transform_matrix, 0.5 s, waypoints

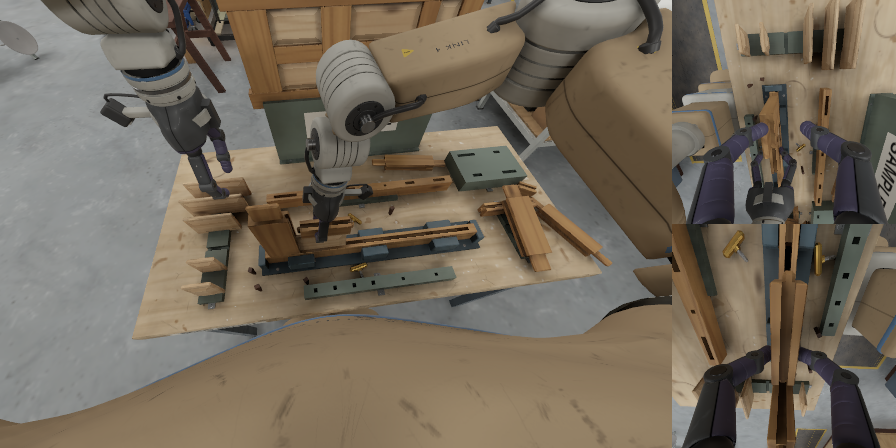R 344 0 164, 0 19 -98, -100 0 0, 21, tips 0 -19 145, 0 19 145. L 378 145 312, 0 2 -100, 100 -1 0, 37, tips 0 27 146, 0 -26 146. Base. Camera 103 -9 609, 48 -7 -88, -13 -99 0
right matrix: 0.003 -1.000 0.003 0.344 -0.982 -0.002 0.191 0.000 -0.191 -0.003 -0.982 0.164; gripper: 0.021; thumb: 0.000 -0.019 0.145; index: 0.000 0.019 0.145
left matrix: 0.010 1.000 0.001 0.378 1.000 -0.010 0.020 0.145 0.020 0.001 -1.000 0.312; gripper: 0.037; thumb: 0.000 0.027 0.146; index: 0.000 -0.026 0.146
base: 0.000 0.000 0.000

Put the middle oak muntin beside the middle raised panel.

right matrix: -0.001 -1.000 0.000 0.344 -0.986 0.001 0.166 0.015 -0.166 0.000 -0.986 0.155; gripper: 0.007; thumb: 0.000 0.005 0.133; index: 0.000 -0.017 0.125
left matrix: 0.010 1.000 0.001 0.378 1.000 -0.010 0.021 0.146 0.021 0.001 -1.000 0.312; gripper: 0.036
